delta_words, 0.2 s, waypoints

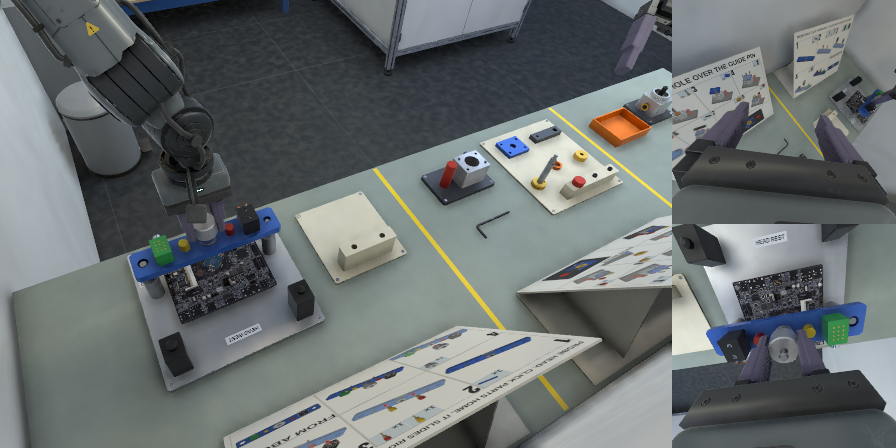R -170 572 433, 0 100 -1, -88 0 -48, 37. L 472 324 535, -33 66 -67, -94 -15 32, 94. Base. Camera 1563, 5 79 62, 100 -7 0

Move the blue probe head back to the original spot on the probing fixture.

R up 19 tipaway 0 close 37 L right 0 B500500500
